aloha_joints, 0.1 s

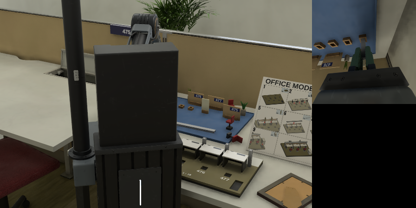R joints 21 53 80 -10 32 27, 606 -228 77, 21 -18 -96, 64 77 0, 11. Torso joints 489. Base. Camera -1267 136 812, 91 -16 -39, -17 -99 0
[0.366, 0.931, 1.392, -0.174, 0.564, 0.469, 0.12, 0.489, 0.000, 0.000, 0.000]

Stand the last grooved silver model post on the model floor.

[0.366, 0.927, 1.393, -0.174, 0.567, 0.468, 0.00, 0.489, 0.000, 0.000, 0.000]
